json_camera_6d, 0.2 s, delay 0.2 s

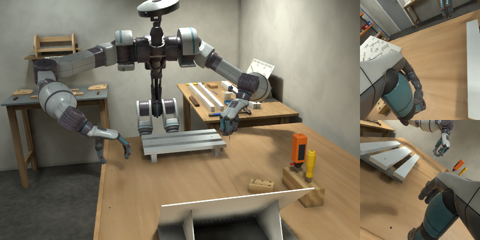R -285 161 1509, 23 91 34, 96 -27 8, 80, tips 22 7 153, 30 108 155, 6 108 155. L 224 70 1557, 4 95 30, 68 -25 69, 0, tips 24 -47 133, 28 -66 135, 9 -55 81. Base. Camera 1496, -3 -95 -31
{"right": {"position": [-0.285, 0.161, 1.509], "rotation": [-0.161, -0.305, 0.939, 0.961, -0.266, 0.078], "gripper": 0.080, "thumb": [0.022, 0.007, 0.153], "index": [0.030, 0.108, 0.155], "middle": [0.006, 0.108, 0.155]}, "left": {"position": [0.224, 0.070, 1.557], "rotation": [-0.731, -0.178, 0.659, 0.681, -0.248, 0.689], "gripper": 0.000, "thumb": [0.024, -0.047, 0.133], "index": [0.028, -0.066, 0.135], "middle": [0.009, -0.055, 0.081]}, "base": [0.000, 0.000, 0.000]}

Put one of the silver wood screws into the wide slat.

{"right": {"position": [-0.285, 0.161, 1.509], "rotation": [-0.161, -0.305, 0.939, 0.961, -0.265, 0.079], "gripper": 0.081, "thumb": [0.022, 0.007, 0.153], "index": [0.030, 0.108, 0.154], "middle": [0.006, 0.108, 0.155]}, "left": {"position": [0.197, 0.043, 1.633], "rotation": [-0.565, -0.245, 0.788, 0.824, -0.204, 0.528], "gripper": 0.000, "thumb": [0.025, -0.050, 0.132], "index": [0.029, -0.063, 0.133], "middle": [0.009, -0.055, 0.081]}, "base": [0.000, 0.000, 0.000]}
